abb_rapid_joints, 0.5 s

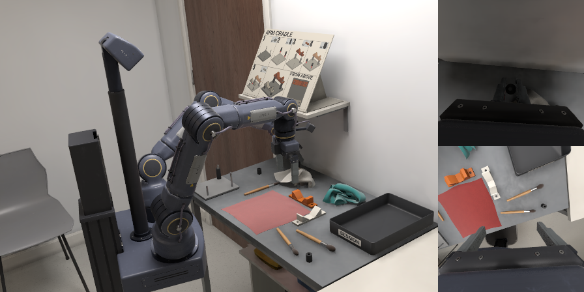R joints -6 19 11 85 -23 83 21, 463 -188 242, 0 0 -100, 0 -100 0, 110. L joints -2 52 -11 66 -30 30 29, 721 288 61, 53 14 -84, 26 -97 0, 19. Torso joints 430. Base. Camera -104 -1548 913, 23 91 -35, 95 -28 -11
T_ROB_R: MoveAbsJ [-5.9,19.3,11.5,84.8,-23.1,83.0,21.1], vmax, fine, tool0;
T_ROB_R: g_MoveTo 110.0;
T_ROB_L: MoveAbsJ [-1.9,52.1,-11.0,66.0,-30.3,30.4,28.8], vmax, fine, tool0;
T_ROB_L: g_MoveTo 18.7;
Set_torso [430.0];
Set_base [0.0,0.0,0.0];

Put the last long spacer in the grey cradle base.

T_ROB_L: MoveAbsJ [-3.3,41.4,-14.3,82.1,-32.1,24.4,30.2], vmax, fine, tool0;
T_ROB_L: g_MoveTo 10.5;
